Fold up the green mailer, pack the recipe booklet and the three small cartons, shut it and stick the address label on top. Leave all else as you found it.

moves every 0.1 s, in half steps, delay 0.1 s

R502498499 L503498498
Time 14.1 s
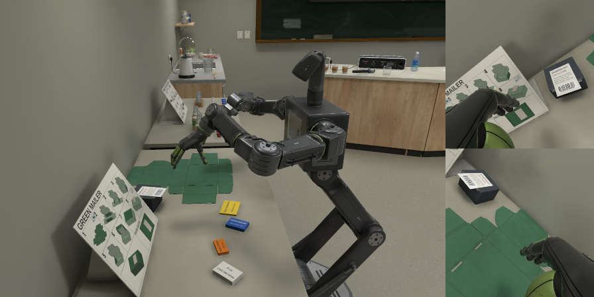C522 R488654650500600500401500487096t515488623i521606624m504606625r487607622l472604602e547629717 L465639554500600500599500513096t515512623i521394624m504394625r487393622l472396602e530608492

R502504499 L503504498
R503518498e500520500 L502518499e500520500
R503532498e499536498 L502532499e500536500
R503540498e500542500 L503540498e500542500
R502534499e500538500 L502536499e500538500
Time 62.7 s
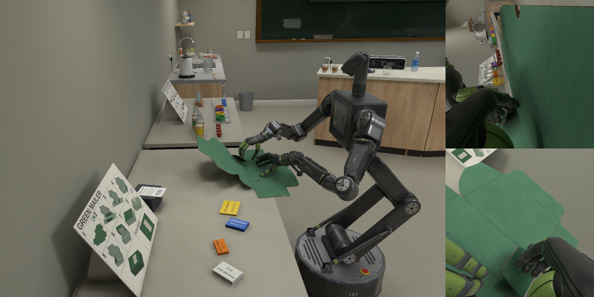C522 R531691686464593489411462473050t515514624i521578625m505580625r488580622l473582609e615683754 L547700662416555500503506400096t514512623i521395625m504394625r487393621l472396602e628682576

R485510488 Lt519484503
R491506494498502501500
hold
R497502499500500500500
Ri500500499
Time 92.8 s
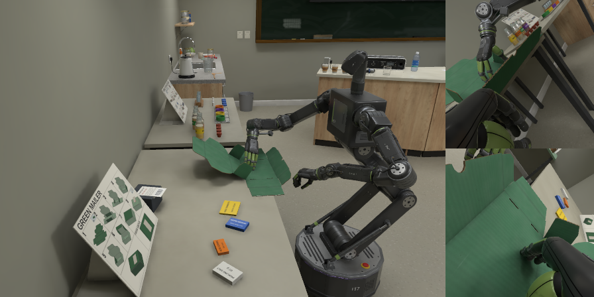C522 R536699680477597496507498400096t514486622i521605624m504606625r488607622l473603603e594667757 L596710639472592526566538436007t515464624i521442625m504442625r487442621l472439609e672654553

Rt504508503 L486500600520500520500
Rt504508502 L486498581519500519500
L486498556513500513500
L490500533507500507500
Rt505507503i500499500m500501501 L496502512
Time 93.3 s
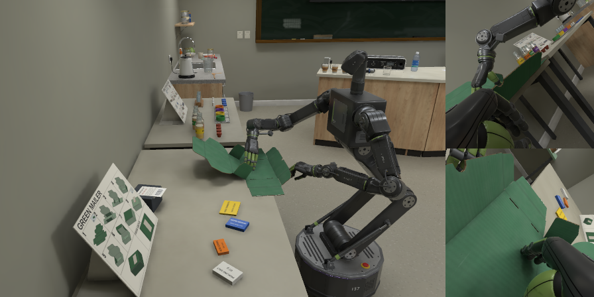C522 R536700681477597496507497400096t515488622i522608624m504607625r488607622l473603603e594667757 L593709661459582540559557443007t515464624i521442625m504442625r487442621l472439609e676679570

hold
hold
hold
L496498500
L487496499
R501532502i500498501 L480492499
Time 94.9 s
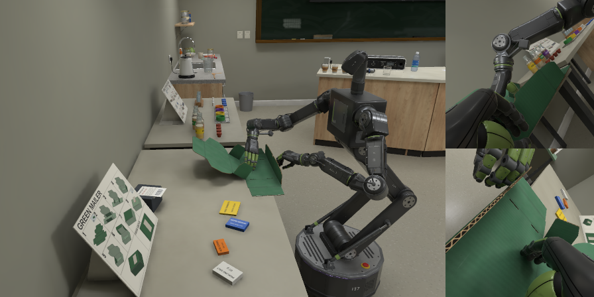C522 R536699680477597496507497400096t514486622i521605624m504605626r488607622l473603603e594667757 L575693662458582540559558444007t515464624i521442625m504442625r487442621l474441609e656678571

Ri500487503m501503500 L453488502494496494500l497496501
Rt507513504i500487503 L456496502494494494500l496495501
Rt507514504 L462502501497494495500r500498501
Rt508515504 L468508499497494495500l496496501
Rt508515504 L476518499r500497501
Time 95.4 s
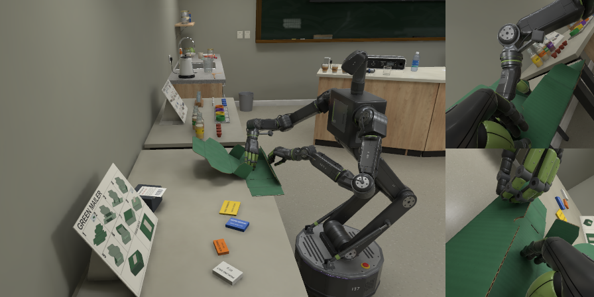C522 R536699680478597495508497400096t514485622i520604624m504608626r488607622l473603603e594667757 L565689662461585535564553444008t515465624i521442625m504442625r487443621l473439609e645678574

Rm500499500 L483524499r500496502l498499500
Rt508516505i501487503 L487528499499500498500r500495502l501502499
L492532498r500495502
Rt508517505 L493534500r499494503l502502500
Rm500498500 L493536500r499494503l501501500
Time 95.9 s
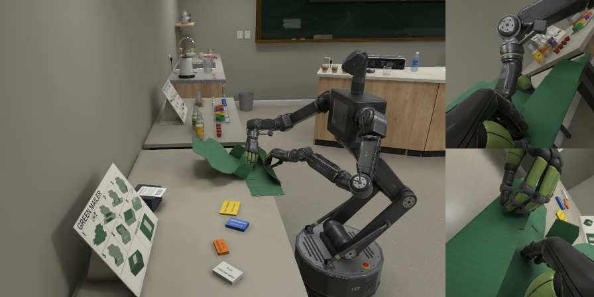C522 R536699680477597496508497400096t514486622i520604624m504608625r488607622l473603603e594667757 L561692662459585534564553445008t515465624i521442625m504442625r488443620l472438609e644679576

Ri502487503
Rt509517504 Lr499494504
L493530500499500491500r499495504
hold
hold
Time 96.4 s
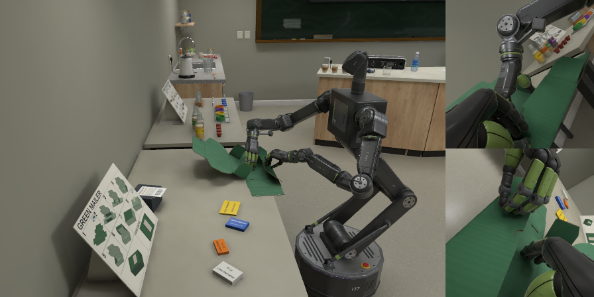C522 R536699680477597496507497400096t515486622i520604624m504606625r488607622l473603603e594667756 L561692662458585533564553445008t515465624i521442625m504442625r488442619l473439609e644679576

Rt509518504i502487503 L493532500500500488500r499494505
L490532499501500483500
Rt509519505 L490536499502500477500
L489538498501500476500r498491506
L490538499500500478500
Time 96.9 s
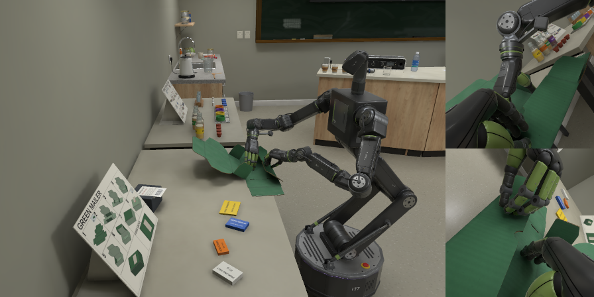C522 R536699680477597496507498400096t515486623i521604624m504606625r488607622l473603603e593667756 L561692662463587534567550445008t515465624i521442625m504442625r488443620l473439609e642678576

L492540498501500483500r498490506
L492542498500500486500r498489506
Rt509518504 Lr498488507
Ri503487503 Lr498487507
Lr497486507
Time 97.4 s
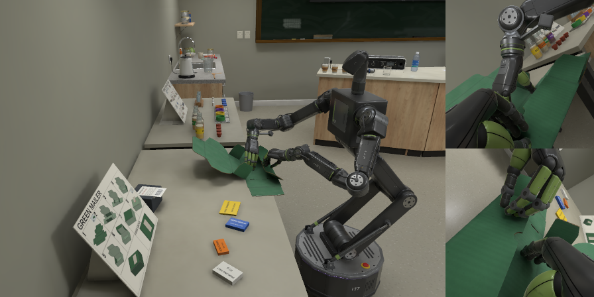C522 R536699680477597496507497400096t515488623i521604624m504606625r488607622l473603603e594667756 L560692662468588534569547445008t515465624i521442625m504442625r488445620l473439609e640677576

Lr497485507
Rt509519504
Lt500502500i500498500m500498500r497482506l500498500
Lr497480506
Li500498500r497479506
Lr497479507
Lr497479507
Lr497478507
Rm499500500
Lr497477507
hold
Lr497477507
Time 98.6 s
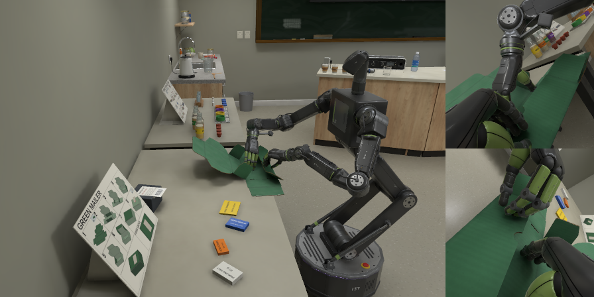C522 R536699680477597496507498400096t515487623i521605624m503606625r488607622l473603603e593667756 L560692662468588533570546445012t515466624i521440625m504440625r488442620l473437609e640677577

Rt509520505m501500500 Lr497476507
hold
L491540501r496476506
L493536500501502490500r496475506
L496530500500502493500
Rt509518504 L498518501502504499500
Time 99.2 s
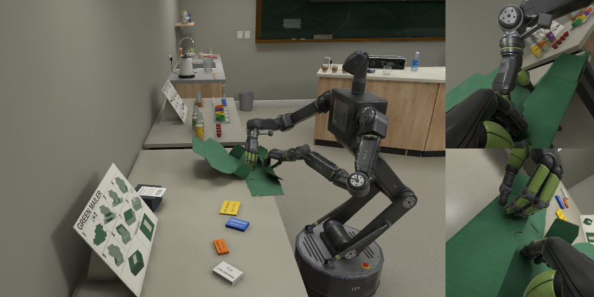C522 R536699680477597496507498400096t515488623i521605624m504606625r488607622l473603603e593667756 L561693662468589533570546445012t515466624i521440625m504440625r488440620l473437609e640677576

L502506503500504504500r496477506
Rt509518504 L507494503500504507500
Rt508518504i501487503 L511488502501504509500r498485503
L523492502503504508500
L533502500504504507500r500498500
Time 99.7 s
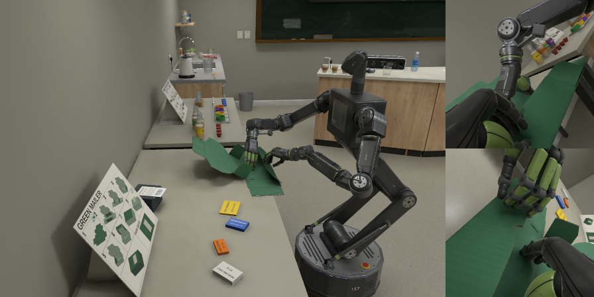C522 R535699680478597496507498400096t516488623i522604624m504606625r488607622l473603603e593666756 L564690662461585535564552444012t515466624i521440625m504440625r484418626l473437609e644678575

Rt507518504i500487503 L542510499505506504500r501509499
L547518498504506502500r502514499
Rt507518504 L548530500504504502500r504521498
L548542500503504498500r505527497
Rt507517504 L547550496499504491500r506534496
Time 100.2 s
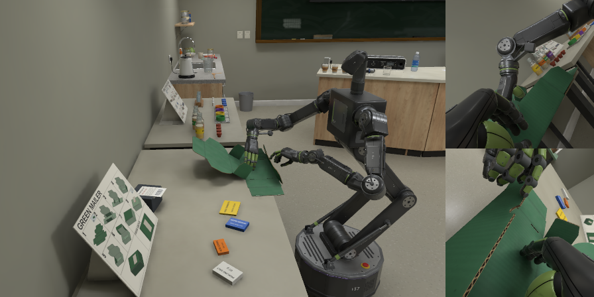C522 R535699680478597496507498400096t516488623i521604624m504606625r488607622l473603603e593666756 L575689662455579541557561445012t515467624i521440625m504440625r481405625l473437609e655678571

Rt507517504 L545556485492504484500r507541495
Rt507517504 L537552464483508473500r507549494
L527548442474510464500r506555493
L513540420471508462500r502557495
L504528407472508461500r500552490
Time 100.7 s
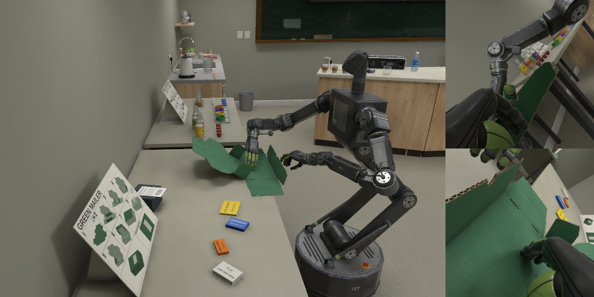C522 R536699680477597496507498400096t515488623i521604624m504606625r488607622l473603603e593667756 L586695652465587534557549434012t515467624i521440625m504440625r489433623l473437609e661667561

L504486410476510470500r499501499
L501478409478510476500r498489504
Rt506516504 L499482429484508482500r498487505
L497488452490506488500r499492503
L496494476495504492500
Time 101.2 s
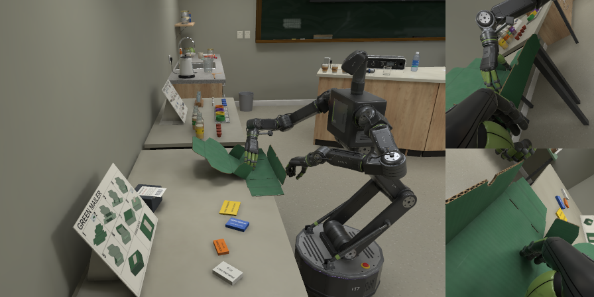C522 R536699680478597496507498400096t515488623i521603625m504606625r488607622l473603603e594667757 L587692630485597518558523422012t515466624i521440625m504440625r488442621l473437609e660642550

hold
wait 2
Ri500488503
Rt506516504
L492500498500498500500t500512500i500488500m500488500r500490500l500490500
Rt506515504 L481500493500496500500t500519500i500481500m500483500r500484500l500483500
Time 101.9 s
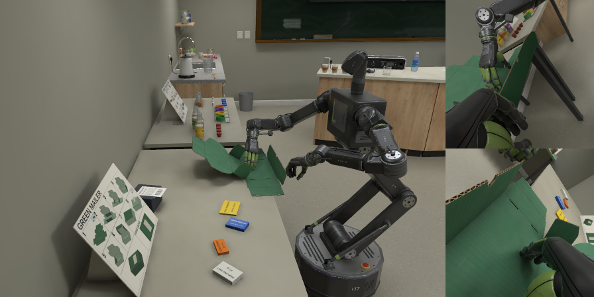C522 R536699680478597496507497400096t515488623i521603625m504606625r488607622l473603603e594667757 L587692627488598517558521421012t515467624i521439625m504440625r488439622l473437609e660641550

L465500490500492500500m500483500l499483500
L448500486500486500500r500489500
Rt507515504 L439500494499484498500l500494500
L435500506500484500500l500496500
L441500524500486500500
